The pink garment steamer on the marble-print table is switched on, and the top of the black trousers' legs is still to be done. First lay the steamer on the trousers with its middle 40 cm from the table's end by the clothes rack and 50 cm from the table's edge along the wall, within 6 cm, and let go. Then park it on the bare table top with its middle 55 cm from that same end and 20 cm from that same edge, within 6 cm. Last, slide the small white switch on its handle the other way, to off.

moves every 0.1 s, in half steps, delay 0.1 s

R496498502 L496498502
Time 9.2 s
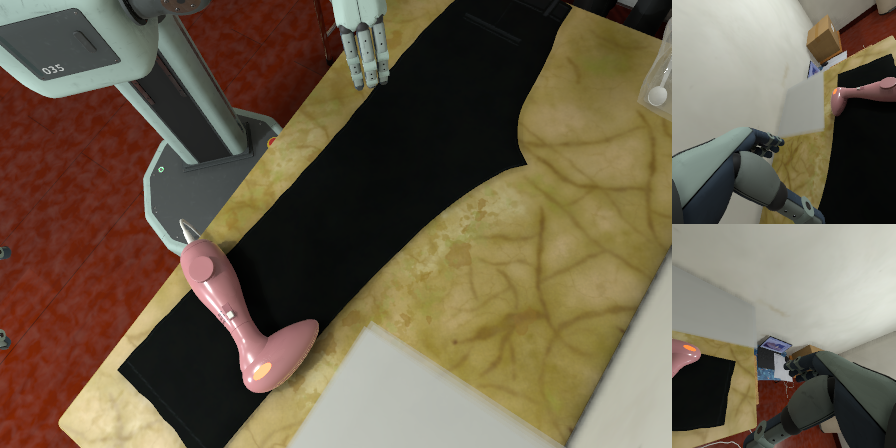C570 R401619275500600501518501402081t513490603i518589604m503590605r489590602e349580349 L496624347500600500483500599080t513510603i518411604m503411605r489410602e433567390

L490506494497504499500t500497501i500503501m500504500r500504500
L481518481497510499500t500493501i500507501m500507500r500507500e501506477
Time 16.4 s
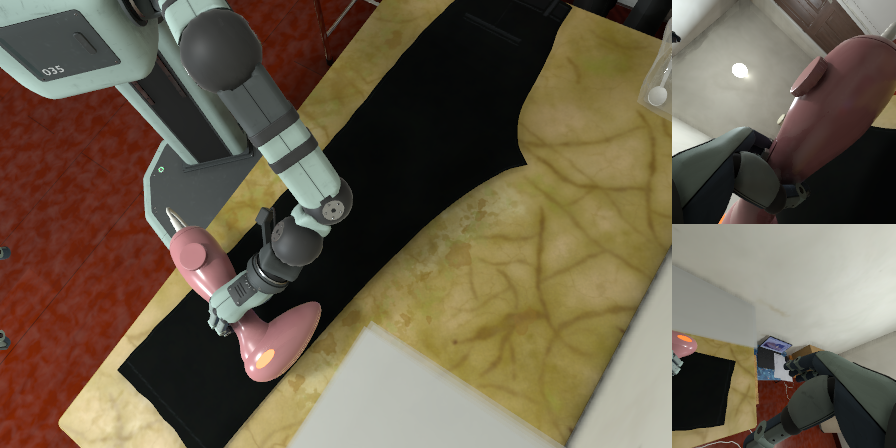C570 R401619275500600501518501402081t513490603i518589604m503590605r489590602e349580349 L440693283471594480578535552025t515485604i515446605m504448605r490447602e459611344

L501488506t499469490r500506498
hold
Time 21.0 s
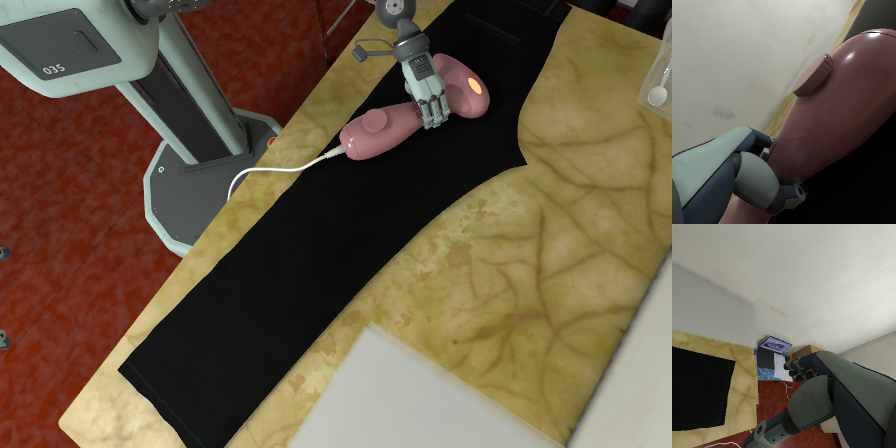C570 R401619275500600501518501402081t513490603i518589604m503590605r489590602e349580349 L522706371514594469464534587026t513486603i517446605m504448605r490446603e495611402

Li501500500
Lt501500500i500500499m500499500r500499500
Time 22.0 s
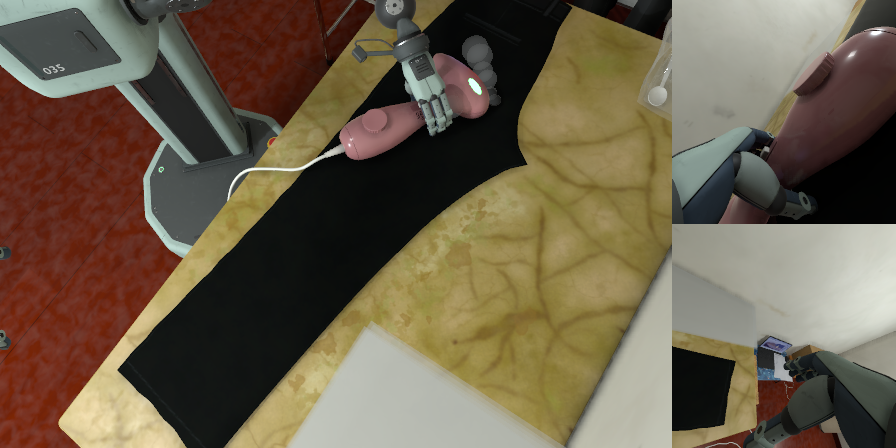C570 R401619275500600501518501402081t513490603i518589604m503590605r489590602e349580349 L522706371514594469463534586062t513499605i518424605m503424606r490425602e495611402

Lt500502499m500499500
L496494502t500501500
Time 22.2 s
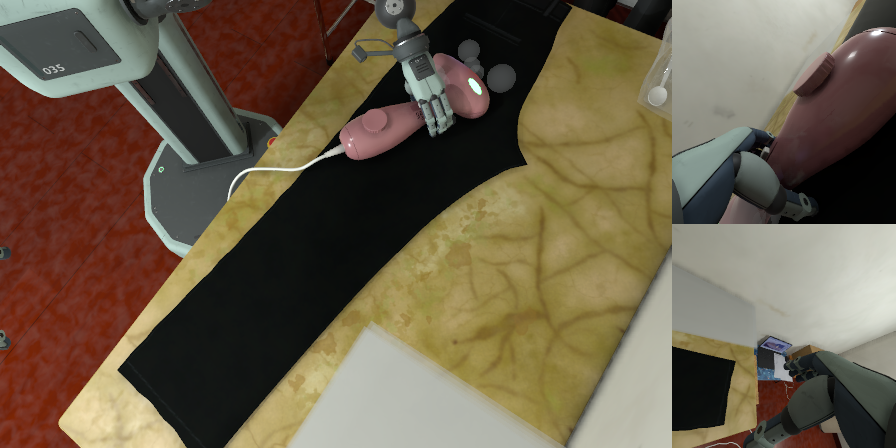C570 R401620275500600501518501402081t513490603i518589604m503590605r489590602e349580349 L522706371514594469463534586063t513500605i518424605m503423605r490423602e495611402

L495482507t500499500
L493466513
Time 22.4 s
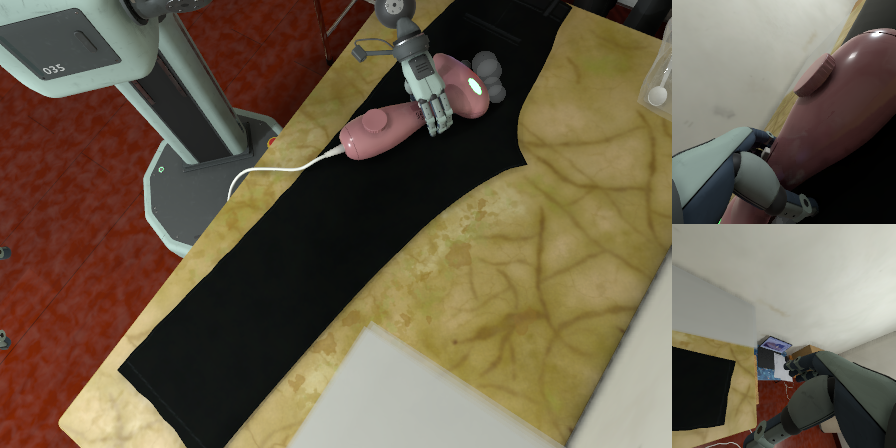C570 R401620275500600501518501402081t513490603i518589604m503590605r489590602e349580349 L522705371514594469463534586064t513500605i518424605m503423605r490423602e495610401

L493446522t500498500
L494430528e476452501
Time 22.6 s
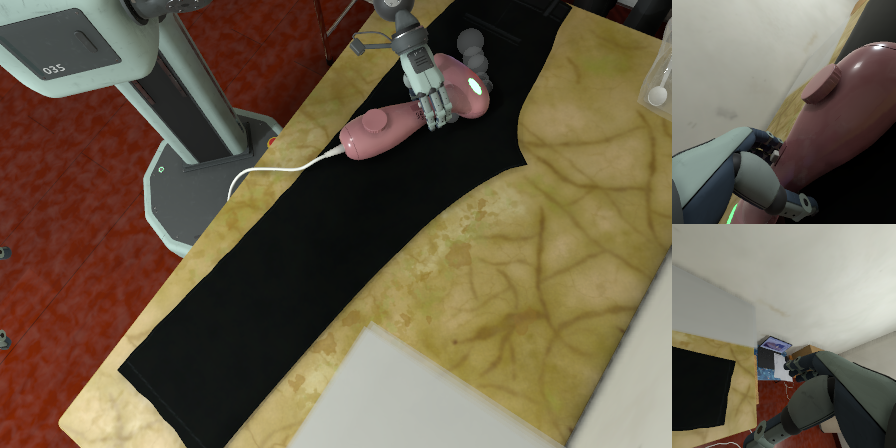C570 R401619275500600501518501402081t513490603i518589604m503590605r489590602e349580349 L521700373514594469463534586062t513499605i518424605m503423605r490423602e493607400

L497426533e473448512
L500434534e474456511
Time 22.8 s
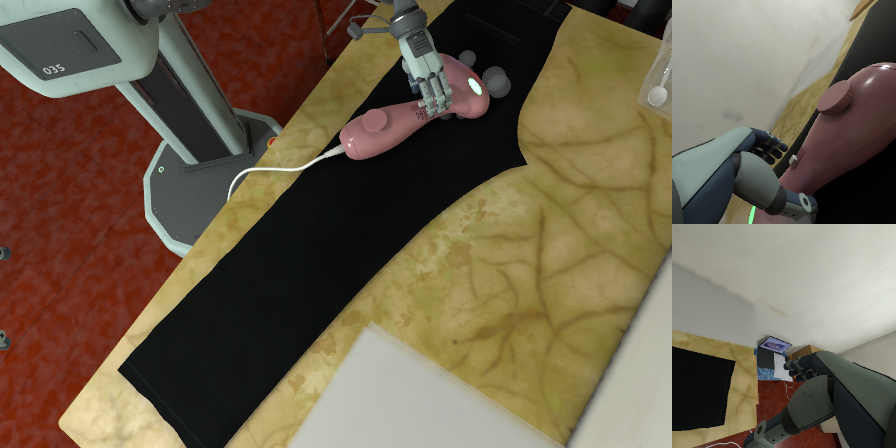C570 R401619275500600501518501402081t513490603i518589604m503590605r489590602e349580349 L521692377514594469463534586062t513498605i518424605m503423605r490423602e490601401

L501450527e478466514
L499468516498500501500e484476517
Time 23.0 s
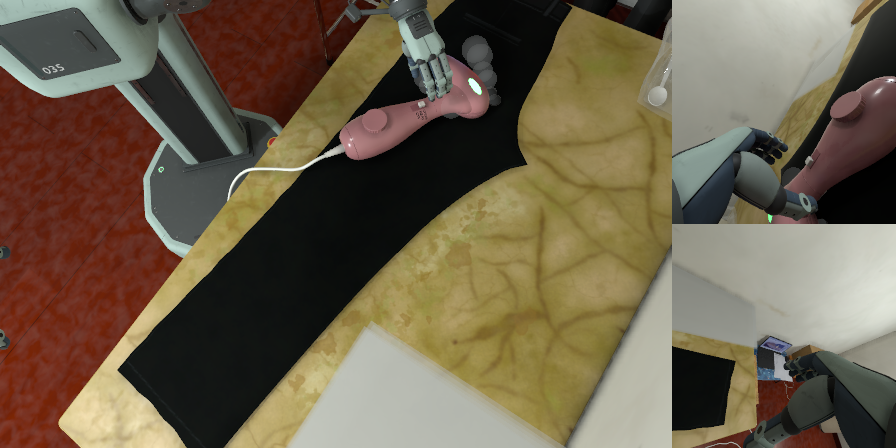C570 R401619275500600501518501402081t513490603i518589604m503590605r489590602e349580349 L521688379514594469463534587062t513498605i518424605m503423605r490423602e489599402

L497484508e491488514
Le498496505
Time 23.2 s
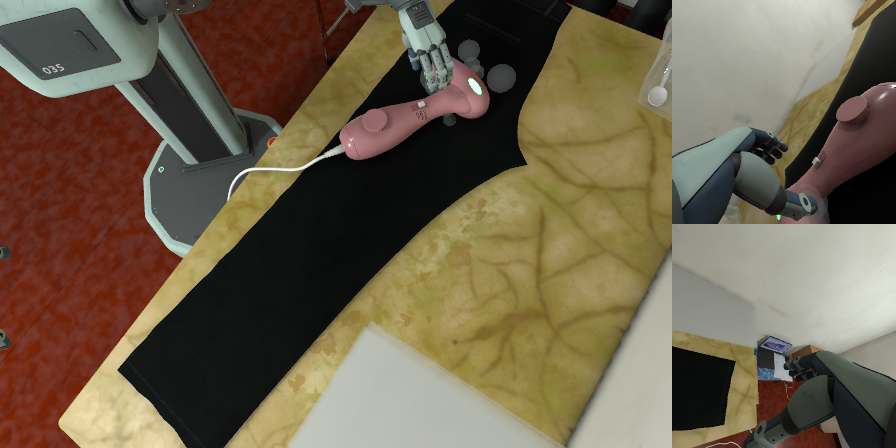C570 R401619275500600501518501402081t513490603i518589604m503590605r489590602e349580349 L522685380513594468463534586062t513498605i518424605m503423605r490423602e486596404

L498498501
hold
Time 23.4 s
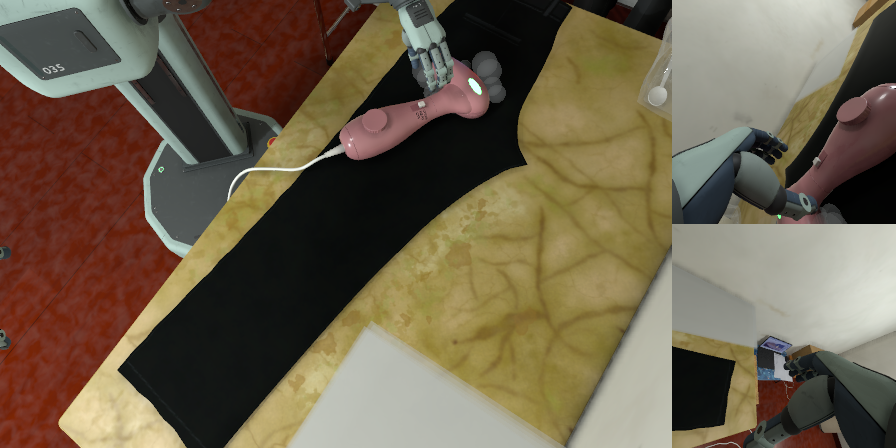C570 R401619275500600501518501402081t513490603i518589604m503590605r489590602e349580349 L521685380513594468463534586062t513498605i518424605m503423605r490423602e486596404

L500502500
L502516495500502500500
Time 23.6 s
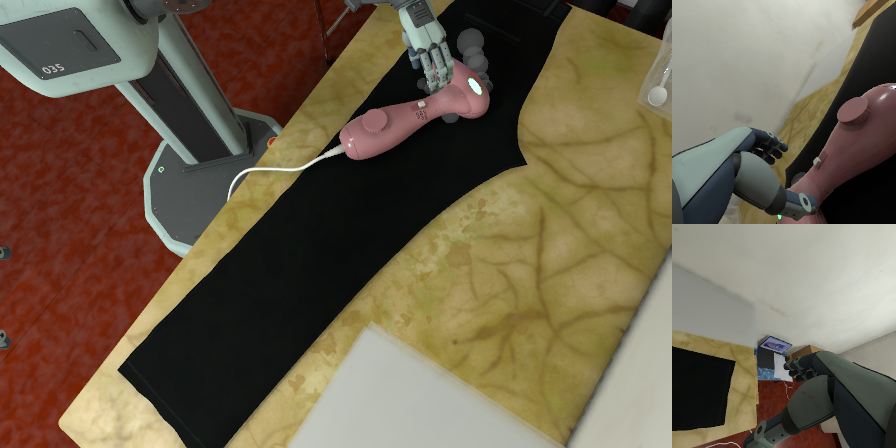C570 R401620275500600501518501402081t513490603i518589604m503590605r489590602e349580349 L522685380513594468463534586062t513498605i518424605m503423605r490423602e487596404

L504532486
L508548480500504500500
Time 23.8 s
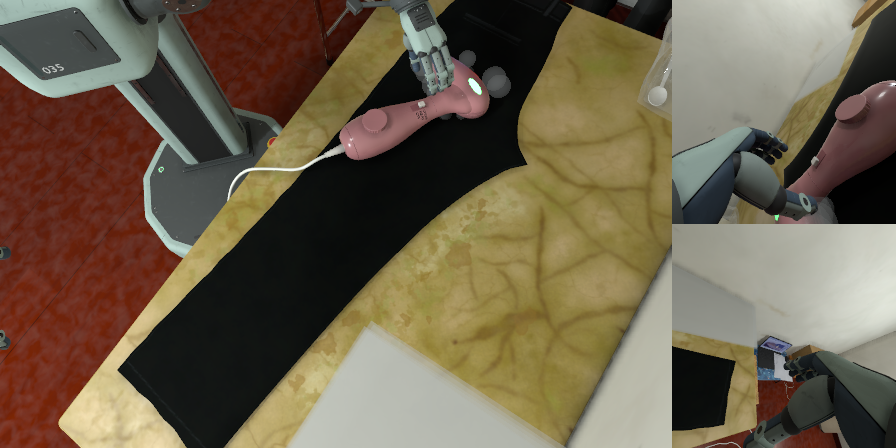C570 R401619275500600501518501402081t513490603i518589604m503590605r489590602e349580349 L522689379513594468464534587062t513498605i518424605m503423605r490423602e488598405

L510556477
L508560477e528552492
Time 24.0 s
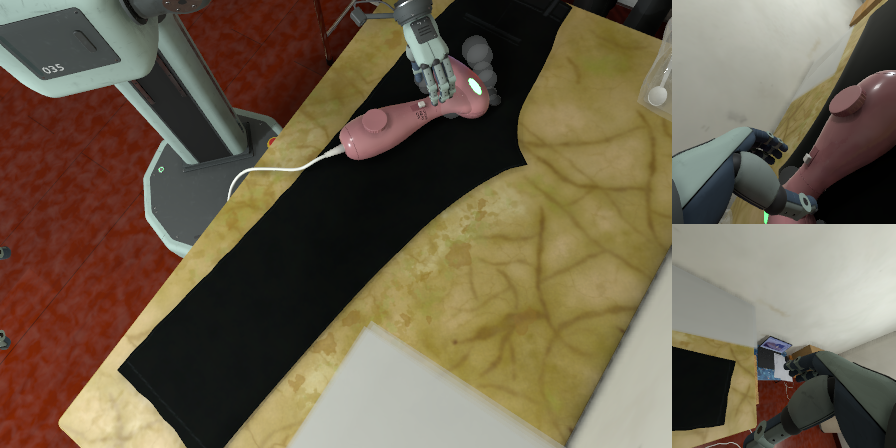C570 R401620275500600501518501402081t513490603i518589604m503590605r489590602e349580349 L524695376512594468465534587062t513498605i518424605m503423605r490423602e491602405

L507556483e524548490
L504546486
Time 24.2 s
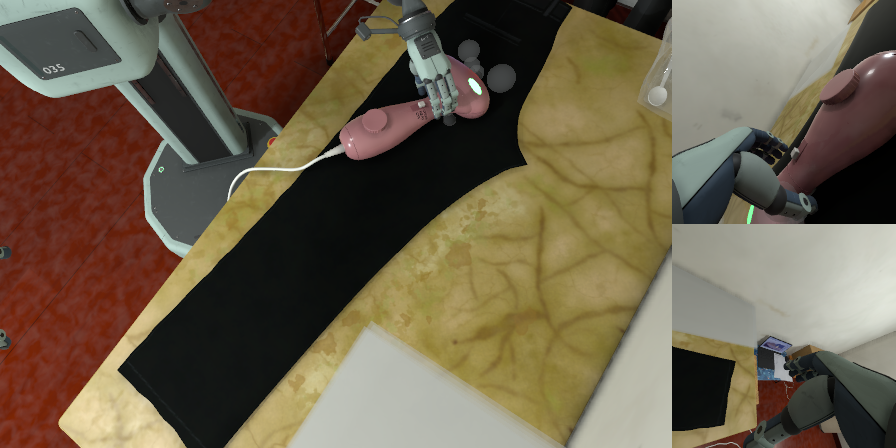C570 R401620275500600501518501402081t513490603i518589604m503590605r489590602e349581349 L525701374512594468465534587062t513498605i518424605m503423605r490423602e494608404

L502530490
L500514496
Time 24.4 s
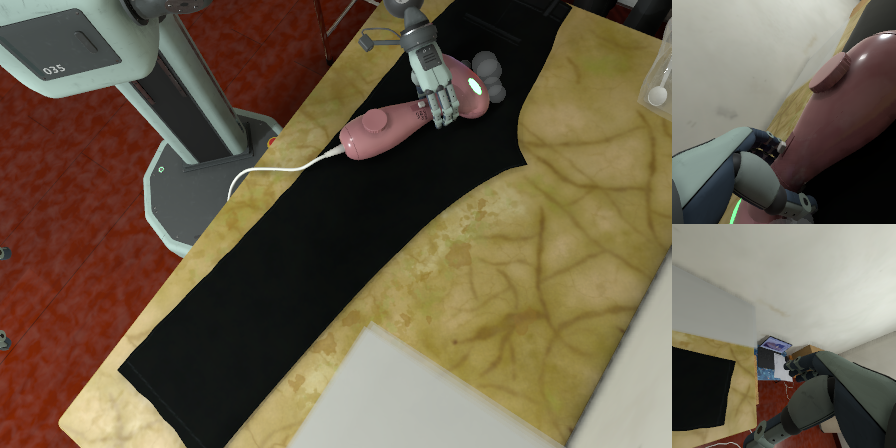C570 R401620275500600501518501402081t513490603i518589604m503590605r489590602e349581349 L525704373512594468465534587062t513498605i518424605m503423605r490423602e494610404

L497502499
hold
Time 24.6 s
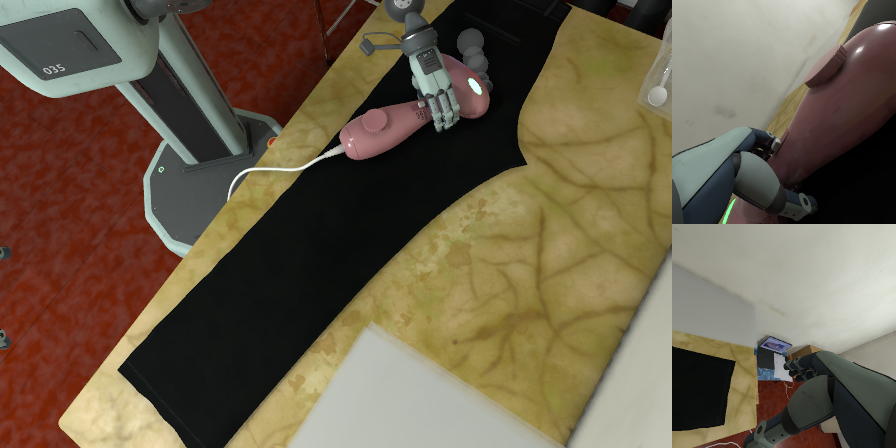C570 R401619275500600501518501402081t513490603i518589604m503590605r489590602e349581349 L525705372513594468465534587062t513498605i518424605m503423605r490423602e495611405

Lt500498500i500503500m500502500r500503500
Lt500495500i500506500m500505500r500505500
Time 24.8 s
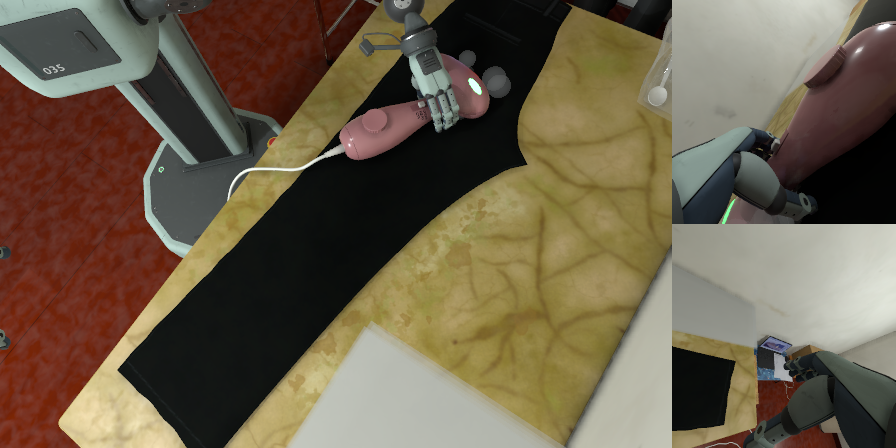C570 R401619275500600501518501402081t513490603i518589604m503590605r489590602e349581349 L525705372513594468465534587061t513498605i518424605m503424606r490424602e495611405

Lr500505500
Lt500496500i500505500m500505500r500505500
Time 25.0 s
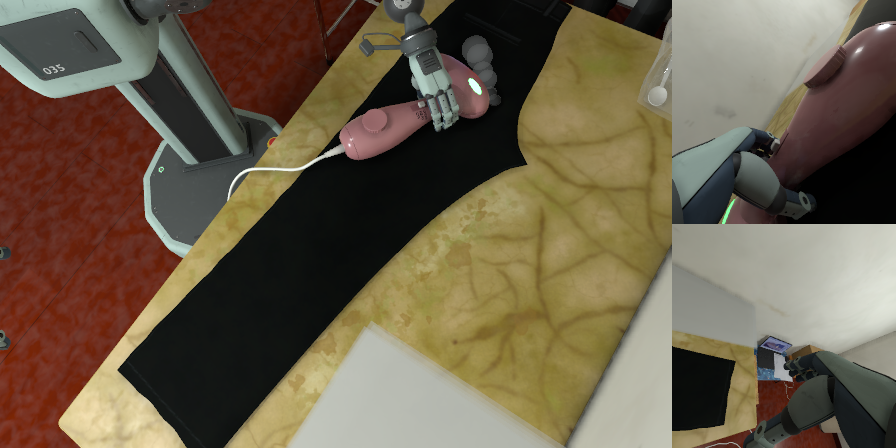C570 R401619275500600501518501402081t513490603i518589604m503590605r489590602e349581349 L525705372513594468465534587054t513495605i518429605m503427606r490427602e495611405

Lt500496500i500505500m500505500r500505500
Lt500496500i500505500m500505500r500505500
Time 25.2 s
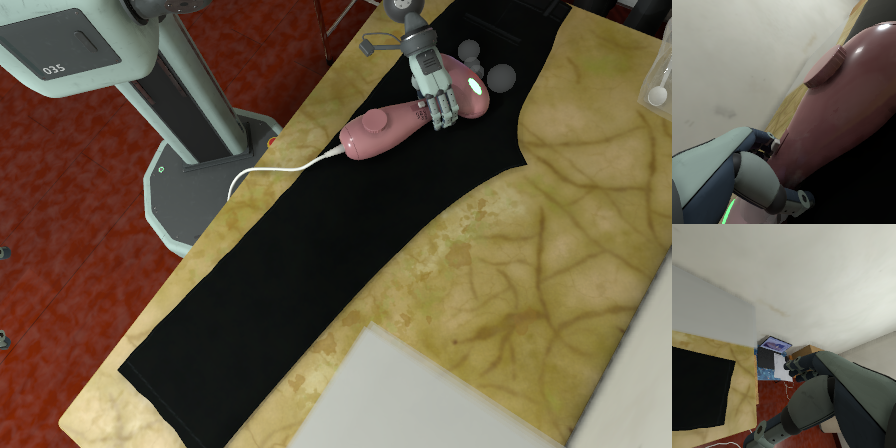C570 R401619275500600501518501402081t513490603i518589604m503590605r489590602e349581349 L525705372513594468465534587049t513493605i518431605m503430606r490430602e495611405

Lt500496500i500505500m500505500r500505500
Lt500496500i500505500m500505500r500505500
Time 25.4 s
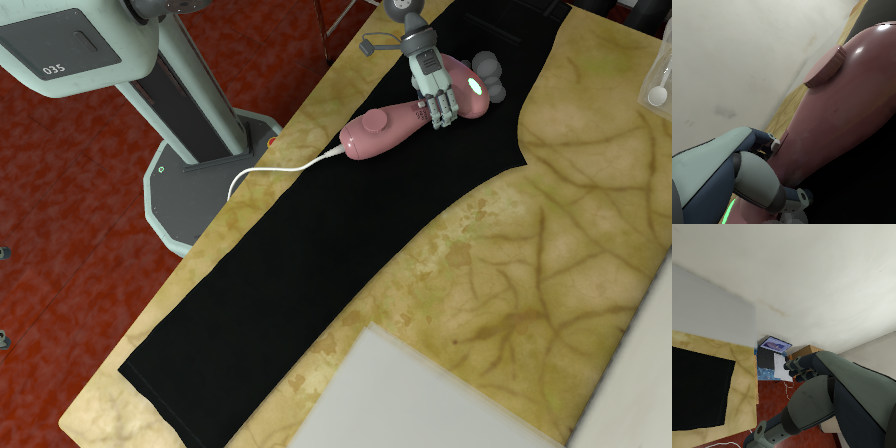C570 R401619275500600501518501402081t513490603i518589604m503590605r489590602e349581349 L525705372513594468465534587044t513490605i518434605m503433606r490433602e495611405

Lt500496500i500505500m500505500r500505500
Lt500496500i500505500m500506500r500505500
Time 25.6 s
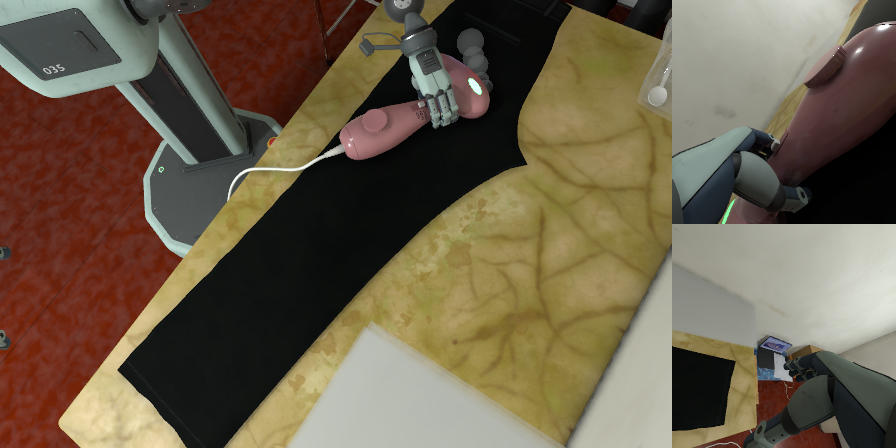C570 R401619275500600501518501402081t513490603i518589604m503590605r489590602e349581349 L525705372513594468465534587039t513488605i518438605m503436606r490436602e495611405

Lt500501500i500505500m500506500r500505500
Li500505500m500506500r500505500
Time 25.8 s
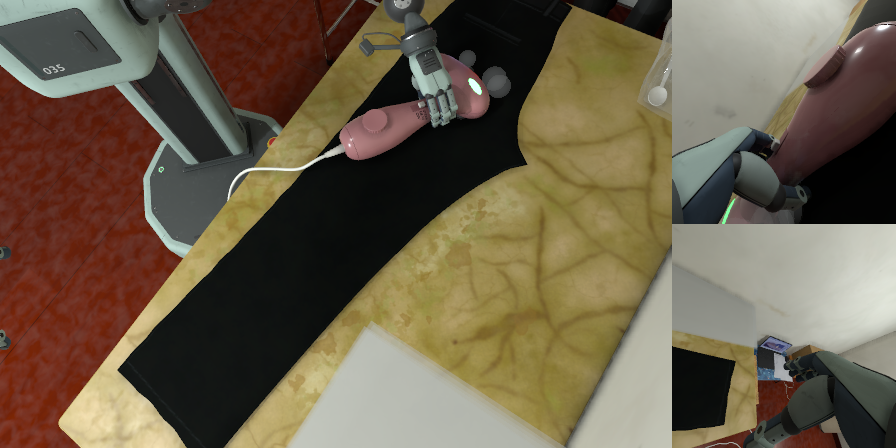C570 R401619275500600501518501402081t513490603i518589604m503590605r489590602e349581349 L525705373513594468465534587035t513488605i518440605m503440606r490439602e495611405

L498498501i500505500m500506500r500505500
Li500499500m500506500r500505500
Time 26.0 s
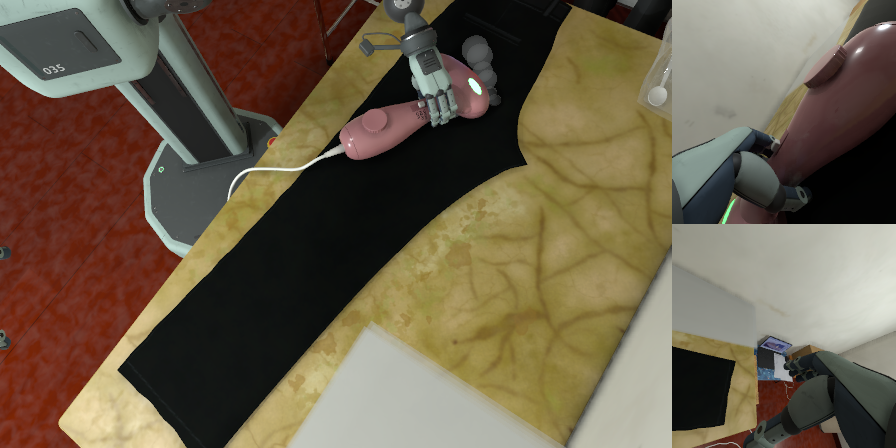C570 R401619275500600501518501402081t513490603i518589604m503590605r489590602e349581349 L525705372513594468465534587034t513490605i518443605m503443606r490442602e495611405

Li500499500m500506500r500499500
Lt500488499i500506499m500502499r500502499
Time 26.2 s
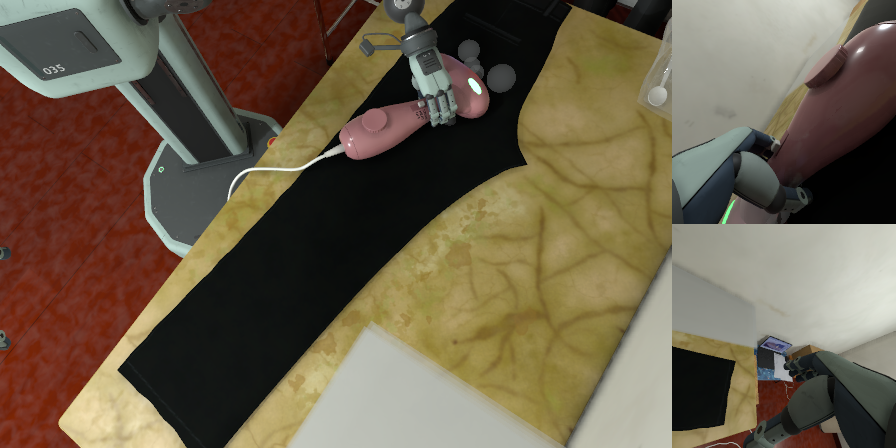C570 R401620275500600501518501402081t513490603i518589604m503590605r489590602e349581349 L525705372513594468465534587034t513490605i518442605m503445606r489443603e495611405

Lt501475495i500514496m500505497r500504499
Lt503464489i499519493m500509495r500505499
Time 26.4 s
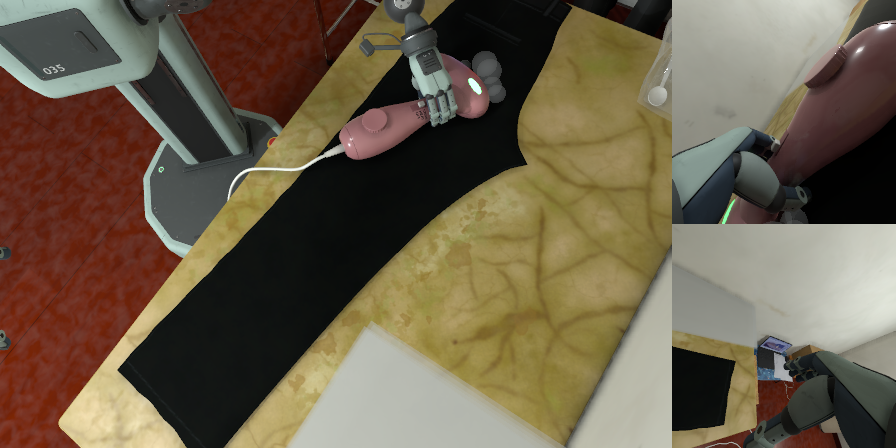C570 R401620275500600501518501402081t513490603i518589604m503590605r489590602e349581349 L525705372513594468465534587030t513488604i518444605m503445606r489442602e495611405

L498492501i499519493m500511495r501506498
L498474501t503467489i499521493m501513495r501507498
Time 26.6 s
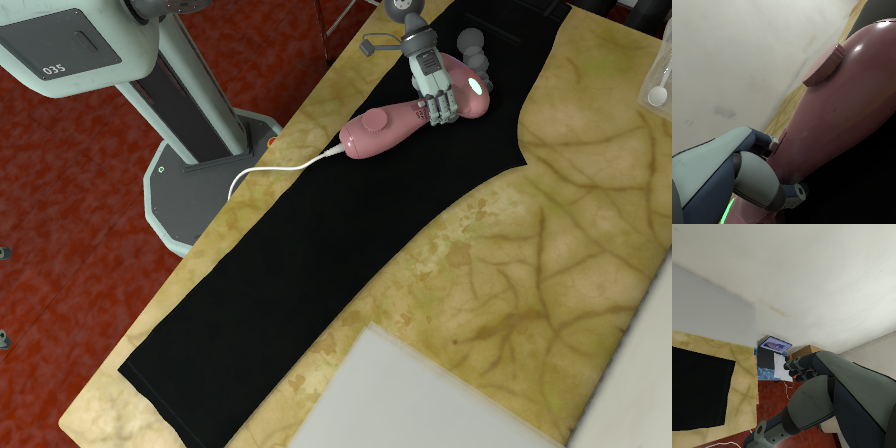C570 R402620275500600501518501402081t513490603i518589604m503590605r489590602e349581349 L525706372512594468465534587026t513484604i517445605m503445605r489443602e495611405

L499456498
L505440488r500506498
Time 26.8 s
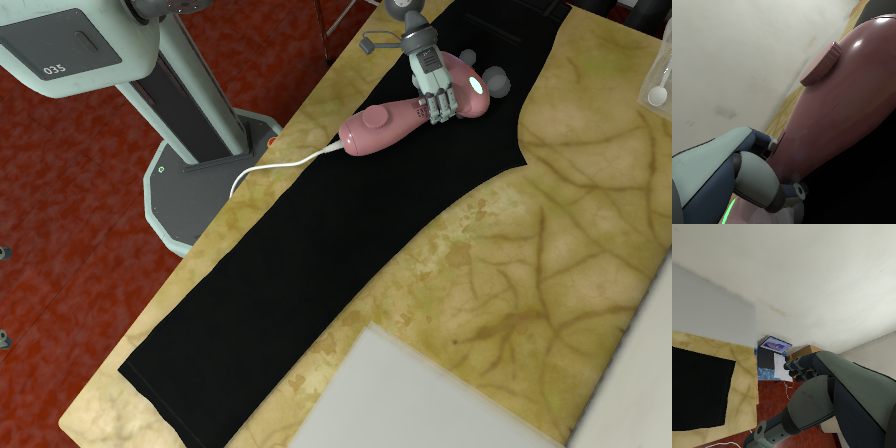C570 R402619275500600501518501402081t513490603i518589604m503590605r489590602e349581349 L525702372512594468465534587026t513484604i518445605m504446606r490443602e494608404

L510432481r500507498
L512444476
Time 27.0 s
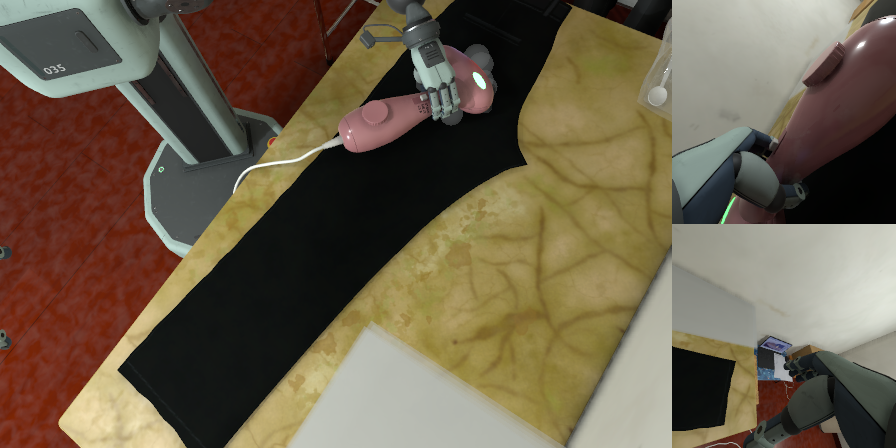C570 R401619275500600501518501402081t513490603i518589604m503590605r489590602e349580349 L526696370512594468465535587026t513485604i518445605m504446606r490443602e491604401

L509462479
L505480488
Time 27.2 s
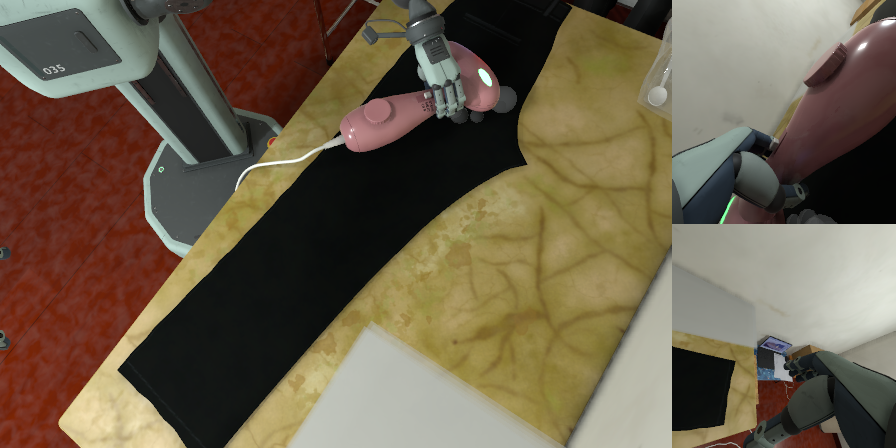C570 R401619275500600501518501402081t513490603i518589604m503590605r489590602e349580349 L528692367512594468465534587026t512485604i518445605m504446606r489443602e490601400

hold
L499492503502498499500
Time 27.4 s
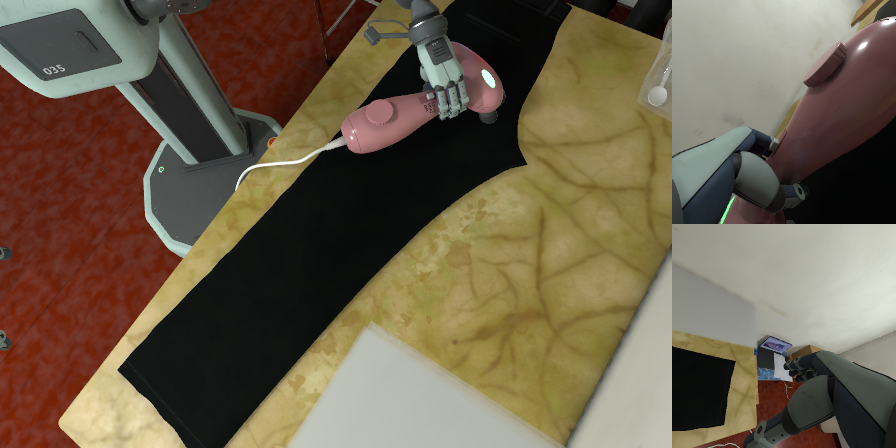C570 R402620275500600501518501402081t513490603i518589604m503590605r489590602e349581349 L528692367512594468465534587026t512485604i518445605m504446606r489443602e489600399

L497492504
hold
